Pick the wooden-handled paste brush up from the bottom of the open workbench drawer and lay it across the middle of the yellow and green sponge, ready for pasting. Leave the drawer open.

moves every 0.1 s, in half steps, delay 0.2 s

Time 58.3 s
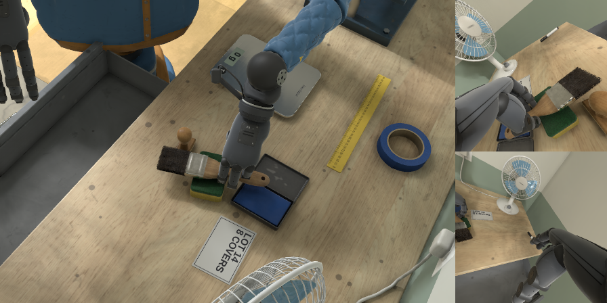C556 R435680406500600500523500403096t517487622i529606624m506607625r482607621e361665442 L525738396496600501522500598017t517472623i525437624m506439625r486457556e577686487

hold
L500502504
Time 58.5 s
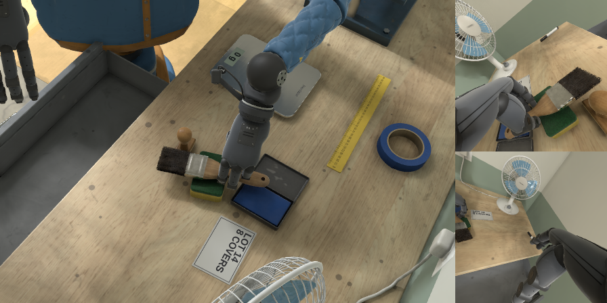C556 R435680406500600500523500403096t517487622i529606624m506607625r482607621e361665442 L525739396496600501522500598017t517472623i525437624m506439625r486457556e577686486

L500502504
L502504505
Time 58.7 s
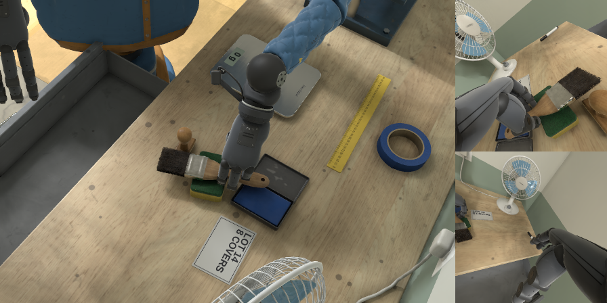C556 R435680406500600500523500403096t517487622i529606624m506607625r482607621e361665442 L525739396496600501522500598017t517472623i525437624m506439625r486457556e577687486

L503502504
hold
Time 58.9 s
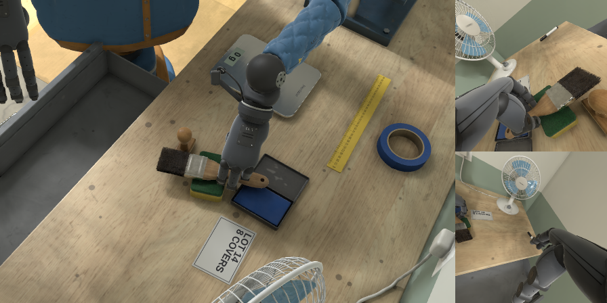C556 R435680406500600500523500403096t517487622i529606624m506607625r482607621e361665442 L525740396496600501522500598017t517472623i525437624m506439625r486457556e577687486

hold
L501500503
